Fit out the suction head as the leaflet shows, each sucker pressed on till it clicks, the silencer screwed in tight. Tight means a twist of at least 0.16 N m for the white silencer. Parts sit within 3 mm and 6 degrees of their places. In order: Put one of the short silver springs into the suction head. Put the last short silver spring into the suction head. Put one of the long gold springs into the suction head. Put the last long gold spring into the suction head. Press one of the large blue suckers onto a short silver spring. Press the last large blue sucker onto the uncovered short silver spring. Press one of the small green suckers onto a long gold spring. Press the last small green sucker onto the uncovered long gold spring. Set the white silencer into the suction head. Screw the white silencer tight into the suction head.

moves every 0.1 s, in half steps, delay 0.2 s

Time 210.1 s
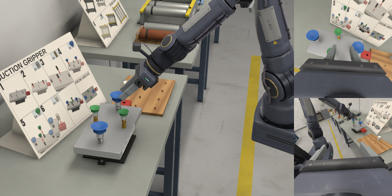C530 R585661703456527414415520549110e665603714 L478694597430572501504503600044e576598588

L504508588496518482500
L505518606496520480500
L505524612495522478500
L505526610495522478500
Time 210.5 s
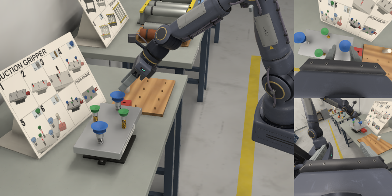C530 R585661703456527414415520549110e665603714 L479696615439579506516505599044e570600585

L505528608495522478500
L505532608495524478500
L504534604495522478500
L504538604495522478500e437554544
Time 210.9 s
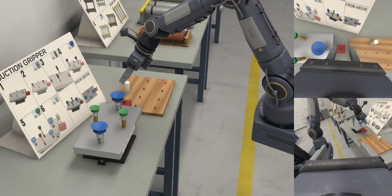C530 R585661704456527414415520549110e665603714 L479702639455589511533505594040e559607593

L504540600494522481500e434564538
L503542596494522481500e437572544
L503544596496522480500e439582549
L504544588496518484500e452580554
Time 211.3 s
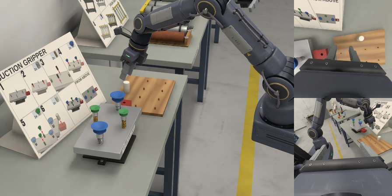C530 R585661703456527414415520549110e665603714 L480711662472595512549503587040e545621603

L503544574499512488500e466570556
L500538554499506494500e479556545
L499532528e482542522
L499522512e487528506
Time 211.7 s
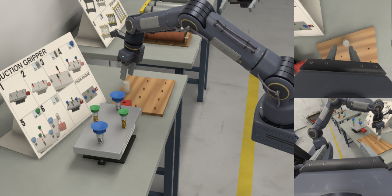C530 R585661704456527414415520549110e665603714 L480721678483598512558500582040e537636614

Le494512501
hold
hold
hold
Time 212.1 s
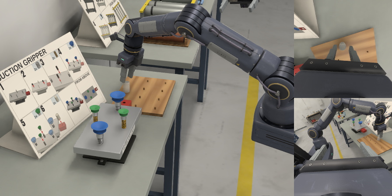C530 R586661704456527414415520549110e665603714 L480724680483598512558500582040e535639614

L500508498
L500518498
L498526498
L500530498
L500526498
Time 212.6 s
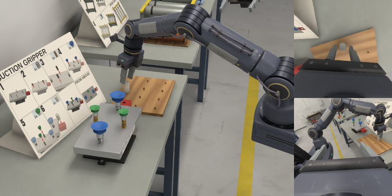C530 R585661704456527414415520549110e665603714 L480727680482598513558500582040e535641615

L502518498
hold
L502502498500500498500
hold
